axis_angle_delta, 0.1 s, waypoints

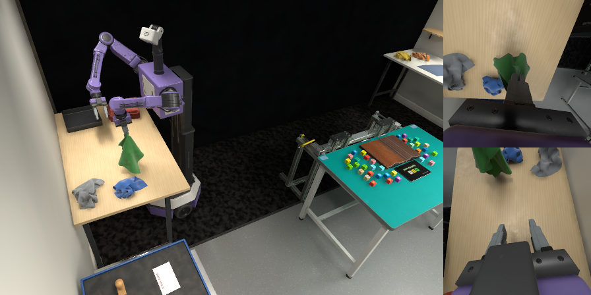R 437 -79 1034, 8 64 -77, 100 -4 7, 50. L 375 210 1077, -10 1 -100, -98 15 10, 2. Base. Camera 761 1651 2219, -47 -60 -65, -83 56 8

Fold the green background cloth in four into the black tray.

right position: -1.5 0.5 0.4; rotation: 0.94 0.17 -0.30 9.8
left position: 2.0 -1.8 7.9; rotation: 0.08 0.97 -0.24 0.6; gripper: 0.0
base: 0.0 0.0 0.0
